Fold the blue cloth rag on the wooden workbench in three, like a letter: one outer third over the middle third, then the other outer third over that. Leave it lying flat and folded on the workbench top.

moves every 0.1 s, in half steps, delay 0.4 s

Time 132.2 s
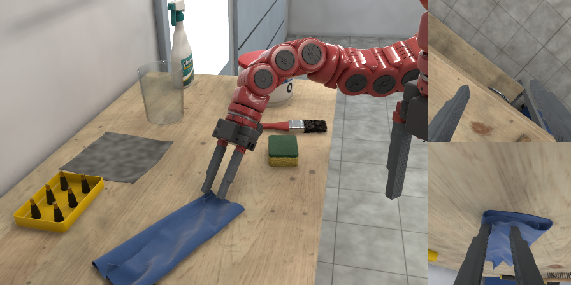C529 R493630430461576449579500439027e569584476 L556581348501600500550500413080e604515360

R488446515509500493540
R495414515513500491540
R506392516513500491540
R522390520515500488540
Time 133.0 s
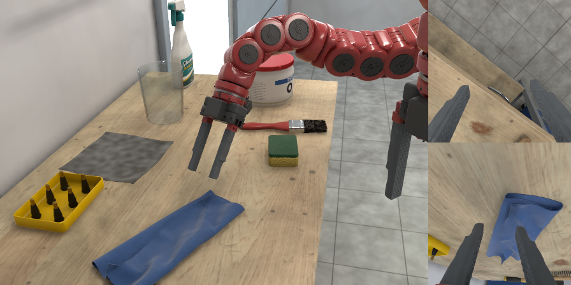C529 R490613436466583456579500439064e561569476 L556581348501600500550500413080e604515360

hold
R506498503502500498500
hold
hold
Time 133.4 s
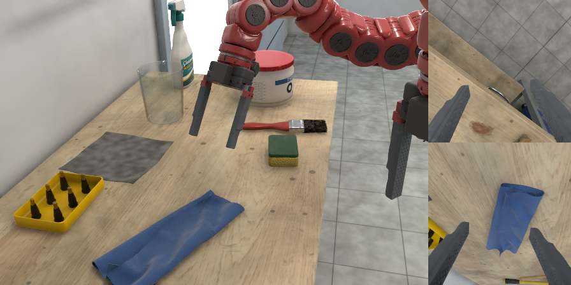C529 R495603439470587462579501439080e561562477 L556581348501600500550500413080e604515360

R503512488500514500460
R504530477500530500460
R506552463500542500460
R505566455500546500460
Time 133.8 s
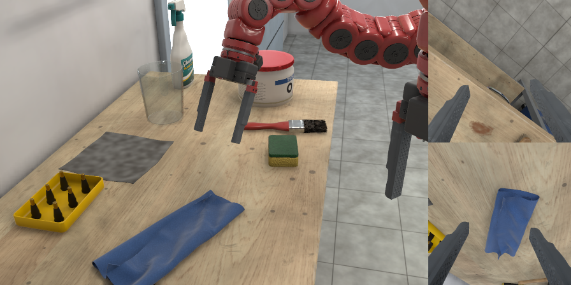C529 R496603440471588463579500439080e561561477 L556581348501600500550500413080e604515360

R505578455500546500460
R506586461500546500465
R503578472500546502500
R504568481500546502500
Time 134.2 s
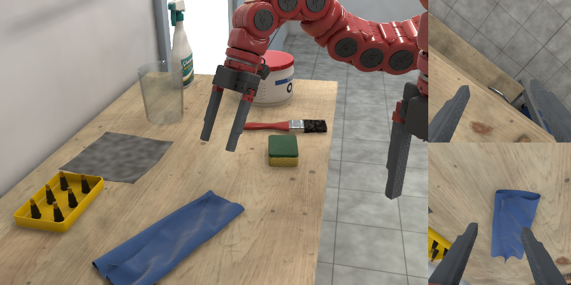C529 R497608436465588468567500426043e565568471 L556581348501600500550500413080e604515360

R503554490500546502500
R502540496500546502500
R500528498500546502500
R502520500500544502500
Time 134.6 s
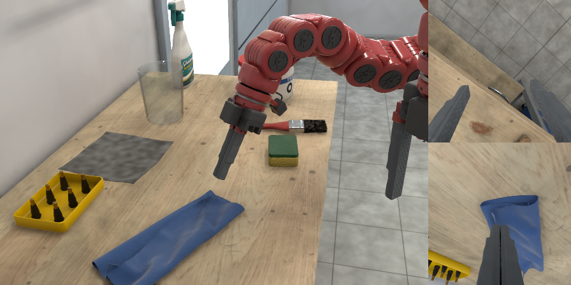C529 R497623430458588479545500411000e570578461 L556581348501600500550500413080e604515360

R502514502500530500500
R502510502500516500500
hold
R502502502
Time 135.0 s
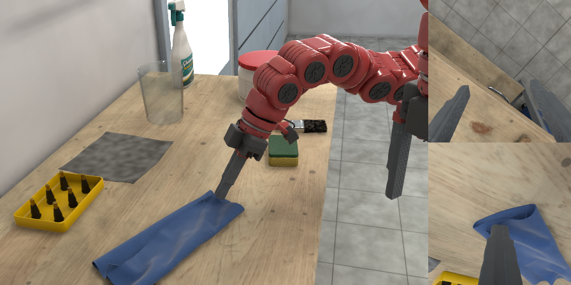C529 R497631429454588491519500402000e573581454 L556581348501600500550500413080e604515360

R502502502
hold
hold
R503502506500498500500
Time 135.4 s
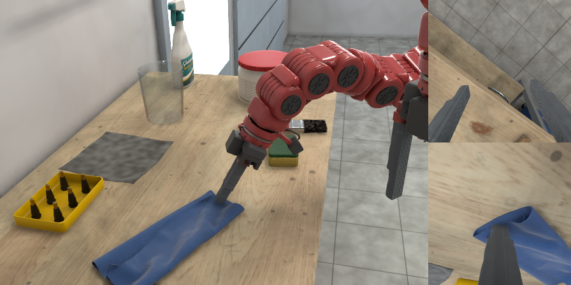C529 R497632429453588496508500400000e574581452 L556581348500600500550500413080e604515360

R504502516500494500500
R505502528500490498500
R504504540502486498500
R504504538502488498500
R505504526
R503504514500496500500
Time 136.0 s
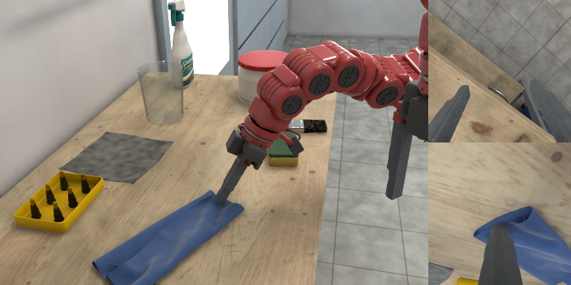C529 R497632430452588495510500400000e574582455 L556581348501600500550500413080e604515360

hold
hold
hold
R503504512502498498500
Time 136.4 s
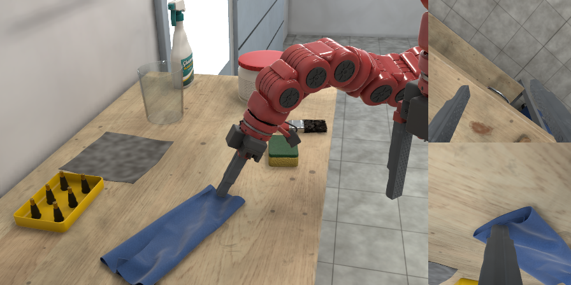C529 R497632435453588492516500401000e574583460 L557581348500600500550500413080e604515360

R504504524502494498500
R505504544502488498500
R506506560500484500500
R506508576500480500500
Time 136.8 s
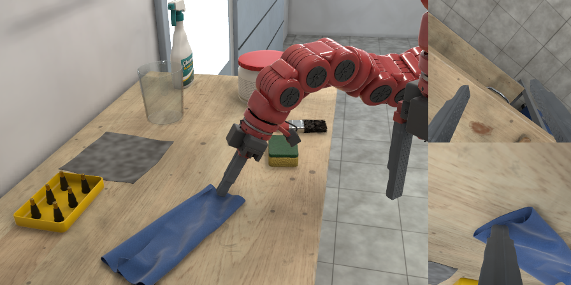C529 R497632435453588492516499401000e574583460 L556581348500600500550500413080e604515360

R507510586500478500500
R505514592502478498500
R506516594502478498500
R506518594502480498500
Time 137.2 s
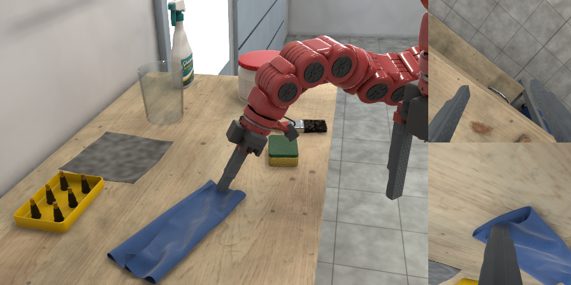C529 R498632442454588489523500403000e575584469 L556581348501600500550500413080e604515360

R506520596502482498500
R506522596502484498500
R506526596502484498500
R508528598502486496500 L500498502
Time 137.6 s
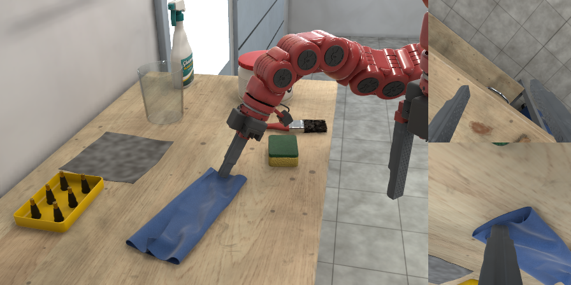C529 R499632456455588483535500406000e575585483 L557581348500600500550500413080e604514360

R508530600504488496500
R508530598504490496500
R507532590504490496500
R508532580
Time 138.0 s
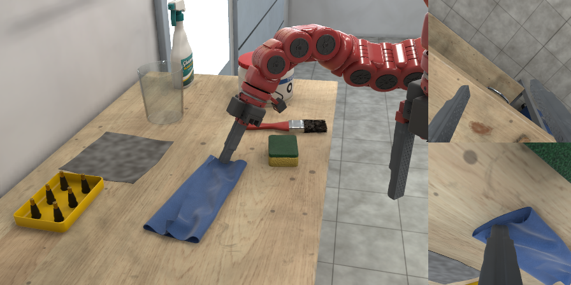C529 R499632470456587478544499410000e576585494 L557581348500600500550500413080e604514360

R509532565504496496500
R507532550506498495500
R505532534
hold
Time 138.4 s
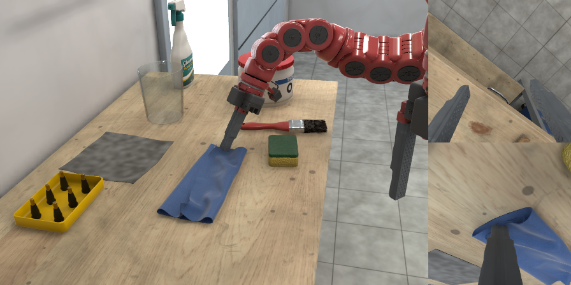C529 R500632483457587474550499414000e577583503 L557581347500600500550500413080e604514360

R504532516
hold
hold
R503504512504500496500
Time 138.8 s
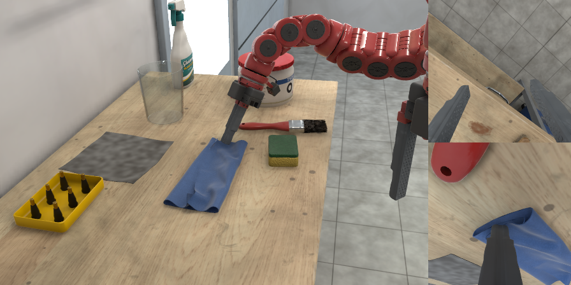C529 R500632489458587474552500414000e577583506 L557581347500600500550500413080e604514360

R508500515
R505484510
R502468498502502498530
R499454470502512498500 L506496501
R496454442502524498500
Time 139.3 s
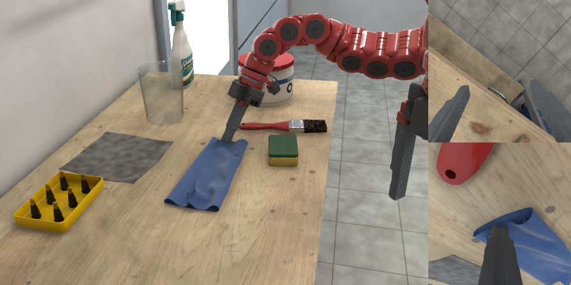C529 R501632491459588475551499414000e577582507 L557581348500600500550500413080e604514360

R491464412502532498500
R485470391502536500500
R483478377500536500500 L502500500
R485484373500536500500
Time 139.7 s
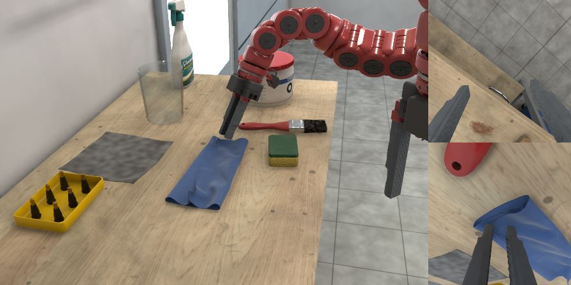C529 R500627487459588478546499411030e576580504 L556581348501600500550500413080e604515360

R485488373500536500500
R487492373500536500500
R487498375500538498500
R487504377500538498500
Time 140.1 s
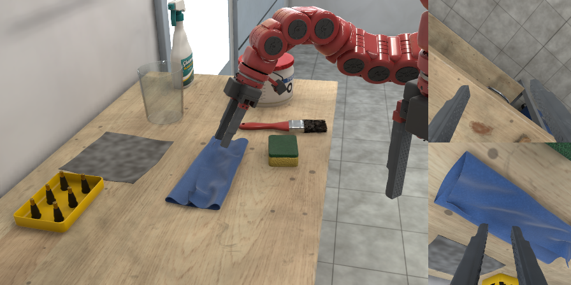C529 R497623468456589488526500404030e573579487 L556581348501600500550500413080e604514360

R486504385502538500500 L504498500
R487506397502536500500
R494508418502536500500
R496506438500534500500
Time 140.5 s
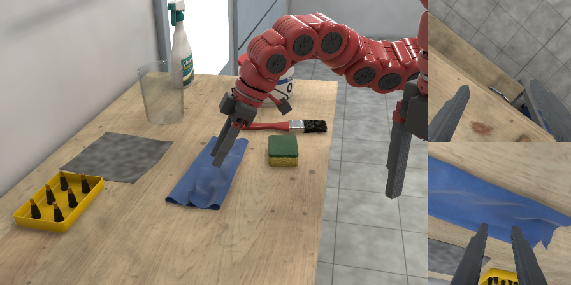C529 R494623446455589497504499400030e570576464 L556581348501600500550500413080e604515360

R498502464500524500500
R501500486
hold
hold
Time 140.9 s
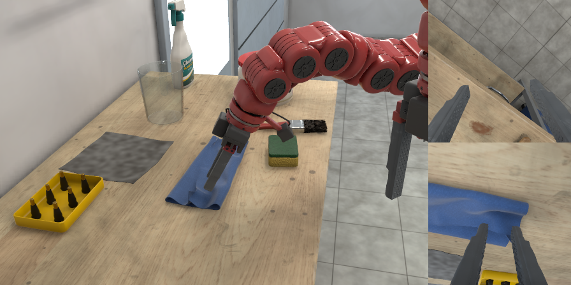C529 R492624430456590508483500402030e569569442 L556581348500600500550500413080e604514360

R494500497498496500496
R487504491496492500500
R483514492496492498500
R484524498496494498500
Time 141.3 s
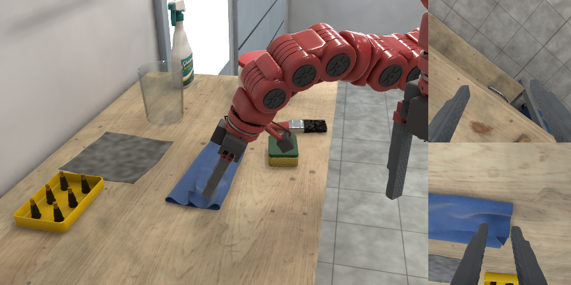C529 R492625428457590510477500403030e569567438 L556581348501600500550500413080e604514360

R484528502
R488526503
R492518503
R496516502500498500500
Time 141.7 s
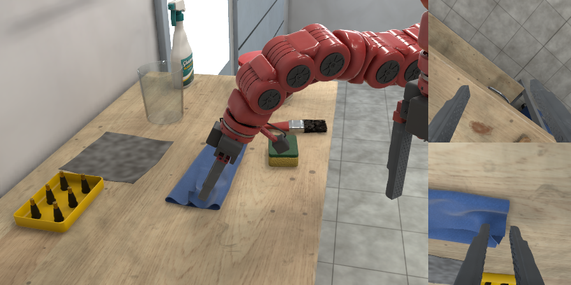C529 R489627427458590507481498402026e566565438 L556581348500600500550500413080e604514360

hold
hold
hold
hold
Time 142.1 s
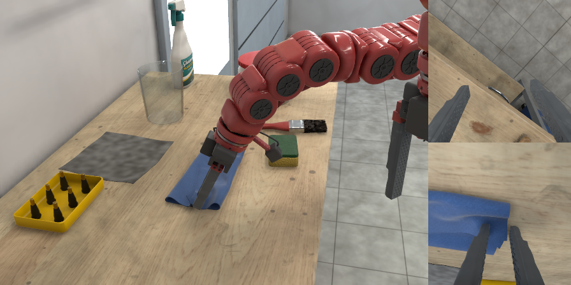C529 R487631427458590506482498402026e564563437 L556581348501600500550500413080e604514360

hold
hold
R504498504
hold
R504500504
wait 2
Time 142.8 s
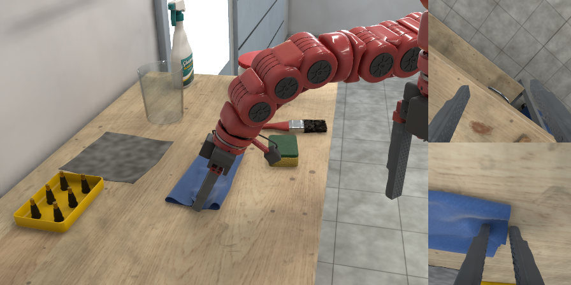C529 R487632427457590506483498402026e564563437 L556581348501600500550500413080e604514360

hold
R502498504500502500493
R503498506500502500486
R505498508
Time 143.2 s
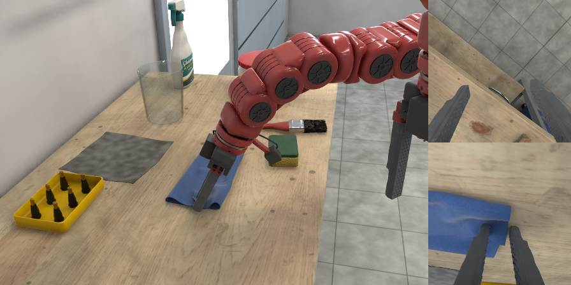C529 R487632427457590506483498402026e564563437 L556581348501600500550500413080e604514360

R505500510500500500477
R505498510
R503498510
R503500508
R503500506
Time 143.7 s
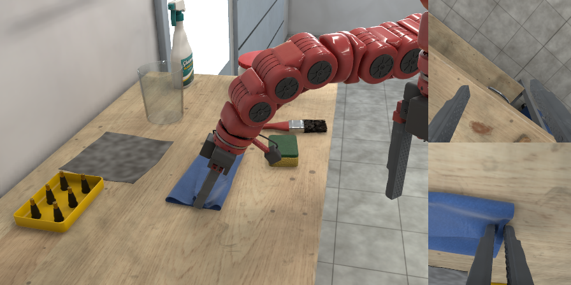C529 R487632428458590506482498402002e564564438 L556581348501600500550500413080e604514360

hold
hold
hold
R504488500
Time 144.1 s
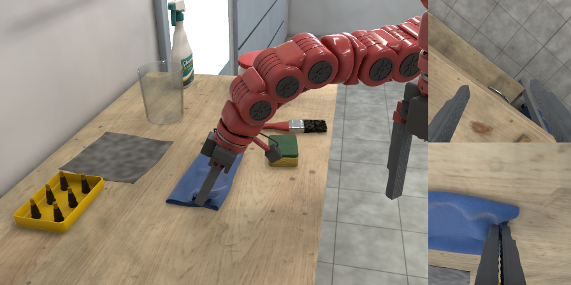C529 R487632429457590506482498402002e565565439 L556581348501600500550500413080e604514360

R506478497
R506464495
R505458493
R501456494
R504462496
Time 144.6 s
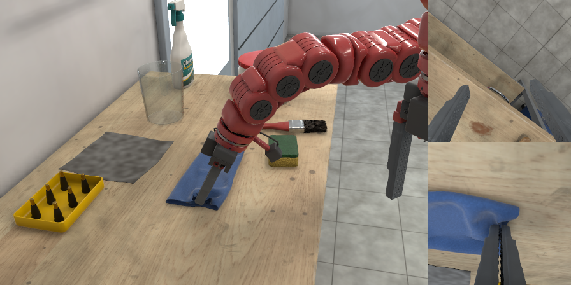C529 R487631429457590506482498402002e565565439 L556581348501600500550500413080e604514360

R502476498
hold
hold
hold
